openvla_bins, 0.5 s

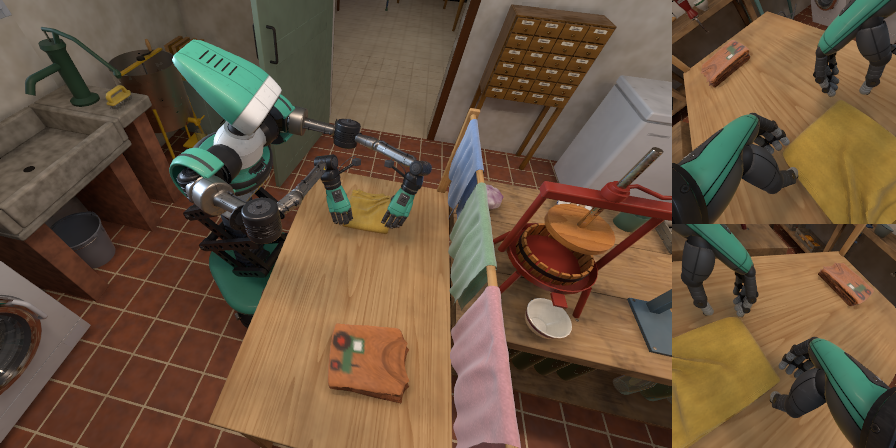R 34 -41 1161, 9 40 91, 33 85 -41, 36, tips 15 21 124, 21 73 125, 4 72 125, -12 73 122, -27 75 109. L 193 -29 1158, -16 41 90, 42 -79 44, 36, tips 15 -21 124, 21 -73 125, 4 -72 125, -12 -73 122, -27 -74 109. Base. Camera 1732, 5 -64 -76

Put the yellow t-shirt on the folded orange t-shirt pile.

138 144 136 132 166 170 95 128 128 128 128 128 128 128 128 128 128 128 128 128 128 128 117 153 130 140 127 127 97 128 128 128 128 128 128 128 128 128 128 128 128 128 128 128 128 128 128
